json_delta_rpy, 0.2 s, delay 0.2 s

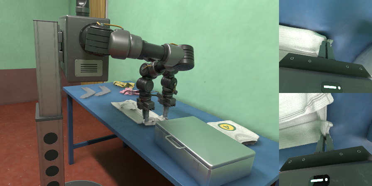R 392 -78 48, 14 3 -99, 17 -98 0, 7. L 534 -52 48, 0 0 -100, 17 -98 0, 3. Base. Camera -133 -1071 541, 41 86 -29, 91 -41 8

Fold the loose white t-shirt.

{"right": {"position": {"x": -0.8, "y": 8.2, "z": 11.3}, "rotation": {"roll": 0.1, "pitch": 0.0, "yaw": -1.3}, "grip": 0.06}, "left": {"position": {"x": -0.7, "y": 4.4, "z": 11.9}, "rotation": {"roll": 0.0, "pitch": -0.1, "yaw": -1.3}, "grip": 0.05}}
